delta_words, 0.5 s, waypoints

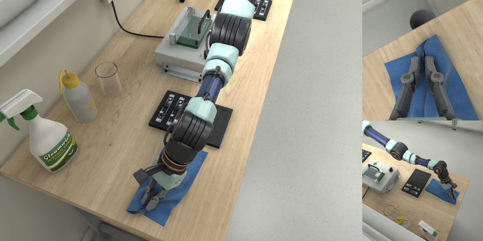R -86 681 239, -46 80 -39, -66 -1 75, 8. Base. Camera 703, -1 81 59, 100 1 0

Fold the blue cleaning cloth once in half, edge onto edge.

R up 7 near 1 open 1 B500500500
